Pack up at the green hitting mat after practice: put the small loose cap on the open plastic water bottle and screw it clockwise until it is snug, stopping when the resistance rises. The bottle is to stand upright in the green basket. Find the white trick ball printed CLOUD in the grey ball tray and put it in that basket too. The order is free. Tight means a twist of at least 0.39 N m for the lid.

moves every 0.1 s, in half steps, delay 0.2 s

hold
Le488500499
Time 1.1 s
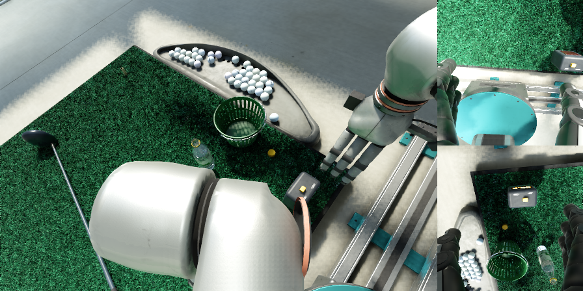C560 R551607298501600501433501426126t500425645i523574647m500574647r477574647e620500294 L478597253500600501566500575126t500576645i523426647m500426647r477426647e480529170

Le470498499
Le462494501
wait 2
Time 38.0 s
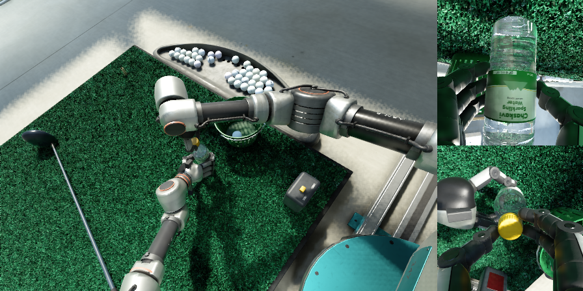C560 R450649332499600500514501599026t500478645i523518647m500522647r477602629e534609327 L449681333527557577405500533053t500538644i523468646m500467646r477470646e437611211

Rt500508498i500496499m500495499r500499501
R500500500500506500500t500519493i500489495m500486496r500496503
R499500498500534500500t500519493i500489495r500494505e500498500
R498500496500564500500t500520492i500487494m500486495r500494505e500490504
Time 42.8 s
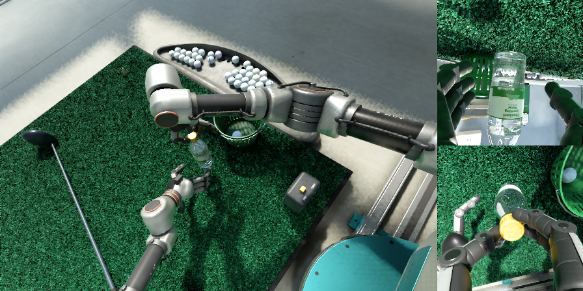C560 R449637332499600500586501552023t500482644i523512645m500522646r477577645e531605326 L443675317527557577405501532091t500555645i523446646m500446647r477445647e427605195

R529412531500504500500e532414542
R537424538500504500500e539418543
R545436547500504500500e551422544 Le500500500
R553446554500504500500e557426543
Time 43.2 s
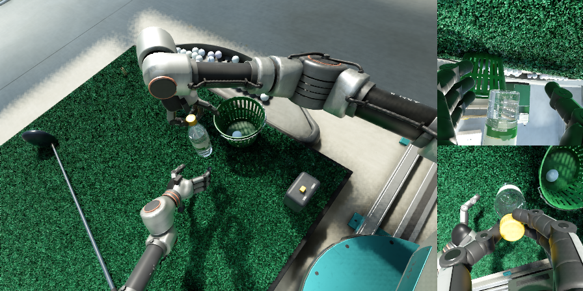C560 R454619337499600500587501549023t500482644i523512645m500522646r477577645e535589334 L443675317527557577405501533091t500555645i523446646m500446647r477445647e427605195

R562460561497504499500e570432541
R569470566498504501500e579438541
R573480571500504500500e580444536
R575486570500504500500e575452530
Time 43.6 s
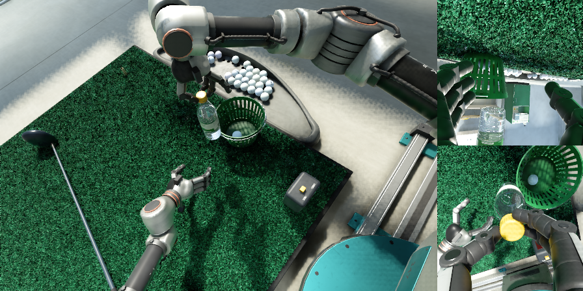C560 R463608346499600500589501546023t500482644i523512645m500522646r477577645e548574343 L443675317527557577405501533091t500555645i523446646m500446647r477445647e427605195

R570494564500504500500e568472524
R562498557500504500500e554490520
R548500548
R539500539500502500500
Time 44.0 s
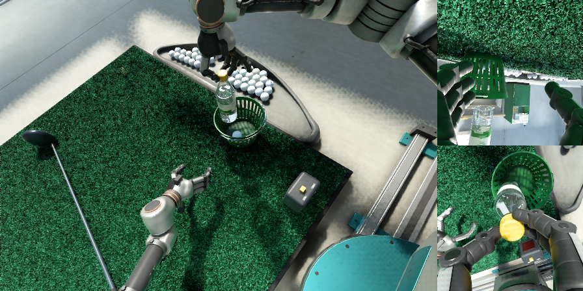C560 R479605362499600500590501543023t500482644i523511645m500522646r477577645e565564350 L443675317527557577405501533091t500555645i523446646m500446647r477445647e427605195

R530500530
R521500521500502500500
R510498511
hold
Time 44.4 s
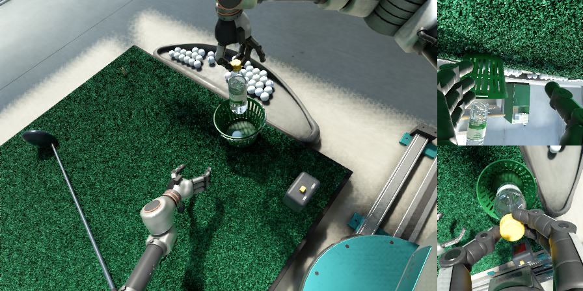C560 R490606372499600500591501542023t500482644i523511645m500522646r477577645e573565353 L443675317527557577405501533091t500555645i523446646m500446647r477445647e427605195

hold
hold
R500498500i500483492m500469485
hold
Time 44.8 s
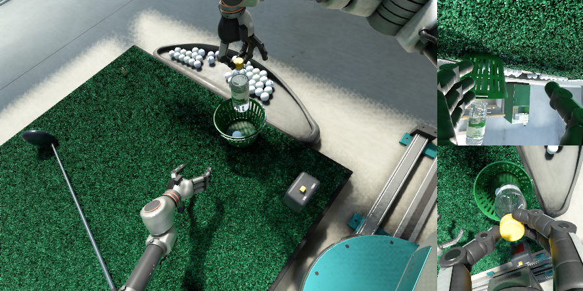C560 R491606373499600500591501541023t500482644i523511645m500522646r477577645e574565353 L443675317527557577405501533091t500555645i523446646m500446647r477445647e427605195

hold
L500498500
hold
hold
